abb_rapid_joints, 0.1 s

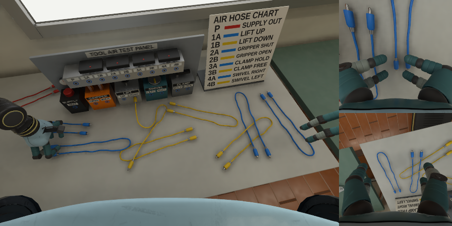R joints 116 113 -112 126 84 -98 -75, 302 -450 191, 0 0 -100, 0 100 0, 112, tips 19 -66 131, 19 66 131, -19 66 131, -19 -66 131. L joints 91 93 -123 116 76 -61 30, 331 412 31, 0 -2 -100, -100 -5 0, 28, tips 19 22 109, 19 -22 109, -19 -22 109, -19 22 109. Torso joints 750. Base. Head 0 60. Camera 119 0 614, 51 0 -86, 0 -100 0
T_ROB_R: MoveAbsJ [116.1,112.5,-111.6,125.9,83.7,-97.9,-75.3], vmax, fine, tool0;
T_ROB_R: g_MoveTo 111.7;
T_ROB_R: Set_thumb [18.6,-66.0,131.1];
T_ROB_R: Set_index [18.6,66.0,131.1];
T_ROB_R: Set_middle [-18.6,65.9,131.1];
T_ROB_R: Set_ring [-18.6,-65.9,131.1];
T_ROB_L: MoveAbsJ [91.4,92.7,-123.3,115.8,75.6,-60.9,29.7], vmax, fine, tool0;
T_ROB_L: g_MoveTo 28.4;
T_ROB_L: Set_thumb [18.6,22.3,108.8];
T_ROB_L: Set_index [18.6,-22.3,108.8];
T_ROB_L: Set_middle [-18.6,-22.2,108.9];
T_ROB_L: Set_ring [-18.6,21.8,108.9];
Set_torso [749.8];
Set_base [0.0,0.0,0.0];
Set_head [-0.1,59.6];

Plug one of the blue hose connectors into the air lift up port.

T_ROB_R: Set_thumb [18.6,-65.8,131.2];
T_ROB_R: Set_index [18.6,65.7,131.2];
T_ROB_R: Set_middle [-18.6,65.7,131.2];
T_ROB_R: Set_ring [-18.6,-65.7,131.2];
T_ROB_L: MoveAbsJ [90.9,91.8,-123.9,115.1,75.3,-59.8,30.7], vmax, fine, tool0;
T_ROB_L: g_MoveTo 27.3;
T_ROB_L: Set_thumb [18.6,19.7,108.8];
T_ROB_L: Set_index [18.6,-20.0,108.9];
T_ROB_L: Set_middle [-18.6,-19.8,109.0];
T_ROB_L: Set_ring [-18.6,19.3,109.0];
Set_base [-0.2,0.0,0.0];
